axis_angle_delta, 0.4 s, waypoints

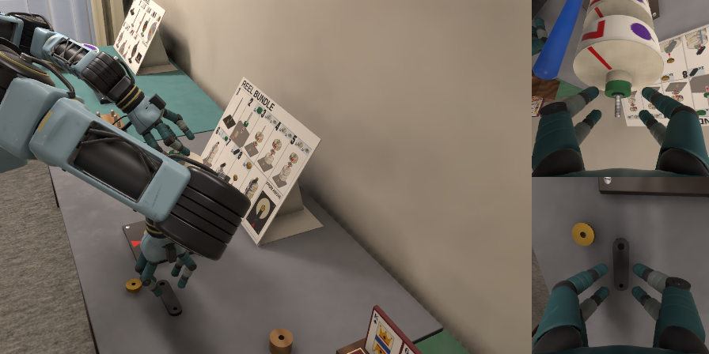R 291 -199 55, 0 0 -100, 97 -23 0, 32, tips 19 -24 131, 19 24 131, -19 24 131, -19 -24 131. L 441 -43 247, 50 -46 -73, 68 74 0, 56, tips 18 36 131, 19 -36 131, -19 -35 131, -19 35 131. Base. Camera -70 -842 768, 59 61 -53, 74 -67 5

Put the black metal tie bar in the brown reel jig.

right position: 0.0 0.0 0.0; gripper: 3.2; thumb: 0.0 0.0 0.0; index: 0.0 0.1 -0.1; middle: 0.0 0.0 0.0; ring: 0.0 0.0 0.0
left position: -0.9 1.1 1.5; gripper: 5.6; thumb: 0.0 0.0 0.0; index: 0.0 0.0 0.0; middle: 0.0 0.0 0.0; ring: 0.0 0.0 0.0
base: 0.0 0.0 0.0
